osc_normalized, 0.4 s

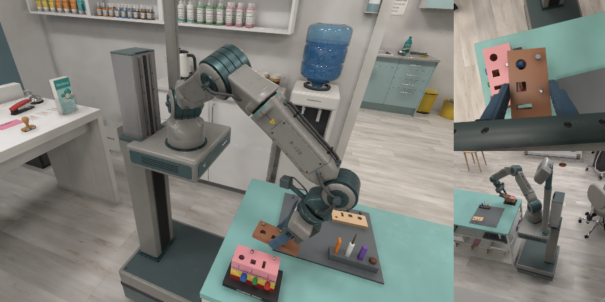R 494 -279 151, -46 5 -89, 12 99 0, 56. Base. Camera 515 -763 666, -30 81 -50, 93 37 5

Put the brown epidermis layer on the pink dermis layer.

[-0.126, -0.136, -0.098, 0.003, -0.003, 0.194, 0.15, 0.000, 0.000, 0.000]
